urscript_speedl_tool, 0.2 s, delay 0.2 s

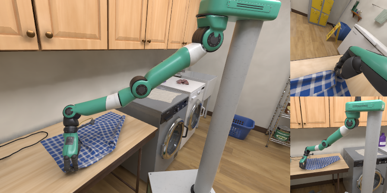R -302 616 593, 1 100 0, 15 0 -99, 0, tips 21 52 154, 32 64 155, 5 62 154. Camera 1393, 3 35 94, 100 -8 0

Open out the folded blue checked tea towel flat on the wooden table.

speedl(in_tool([0.000, 0.000, 0.000, 0.00, 0.00, 0.00]), a=5)
rq_move(173)
set_thumb([-0.001, -0.112, 0.008])
set_index([-0.002, 0.085, -0.001])
set_middle([0.000, 0.049, 0.004])
